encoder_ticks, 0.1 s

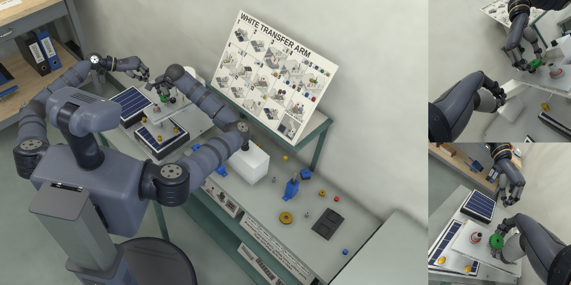R joints 75 29 -63 99 67 -76 20, 564 -32 984, 0 0 -100, 71 70 0, 32, tips 15 22 124, 24 70 125, 6 69 125, -10 42 56, -22 42 51. L joints 67 37 -59 77 114 -49 -50, 652 83 987, 20 -48 -86, -32 79 -52, 0, tips 15 -41 124, 23 -50 125, 7 -50 125, -10 -41 61, -22 -40 55. Torso joints 638. Base. Camera -496 -497 2101, 61 15 -78, 22 -98 -2
2900,2379,1335,3179,2806,1178,2272,32,15,22,124,24,70,125,6,69,125,-10,42,56,-22,42,51,2816,2472,1382,2921,3348,1494,1484,0,15,-41,124,23,-50,125,7,-50,125,-10,-41,61,-22,-40,55,638,0,0,2048

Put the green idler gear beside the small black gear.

2897,2383,1336,3183,2805,1181,2271,18,16,38,121,23,61,123,6,61,123,-11,42,56,-21,41,52,2816,2472,1382,2921,3348,1494,1485,0,15,-45,123,23,-48,124,6,-48,124,-10,-40,61,-21,-40,55,638,0,0,2048
